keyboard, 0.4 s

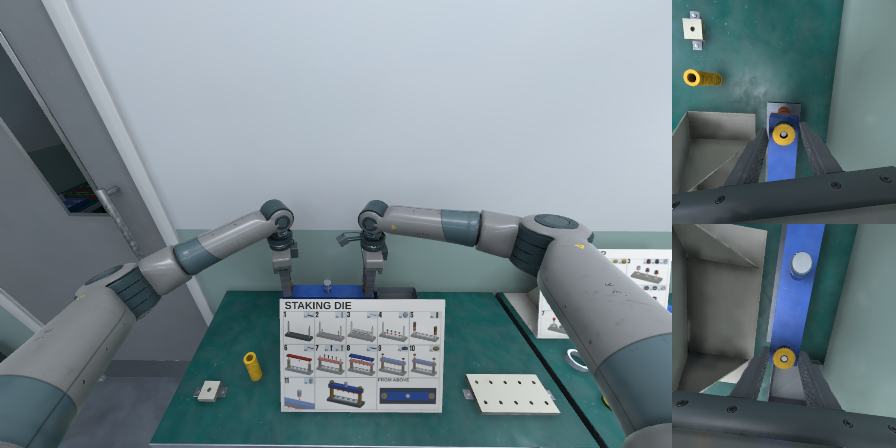R 100 570 507, 0 100 0, 0 0 100, 46. L -155 569 510, -1 100 0, -19 0 98, 52. Base. Camera 1549, 0 55 84, 100 0 0

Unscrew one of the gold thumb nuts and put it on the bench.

L> x2
